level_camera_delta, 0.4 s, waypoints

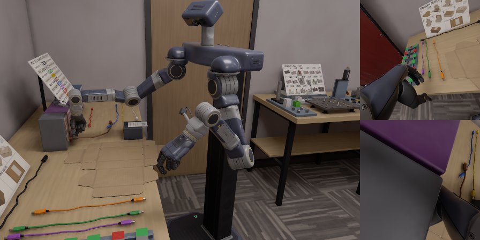R -575 613 1353, -5 90 -43, -11 42 90, 13, tips 9 30 124, 23 58 125, 8 60 125, -11 43 56, -22 42 51. L -28 491 833, -11 98 18, 84 0 54, 29, tips 15 -25 124, 24 -69 126, 6 -69 125, -10 -40 66, -22 -39 59. Base. Camera 667, 1 35 94, 100 -2 0

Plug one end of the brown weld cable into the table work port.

R499499498499500502487t509532487i497485494m497484492r500500500l500500500 L498501500500500500499t500499500i500500500m500500500r500500500l500500500 B500500500
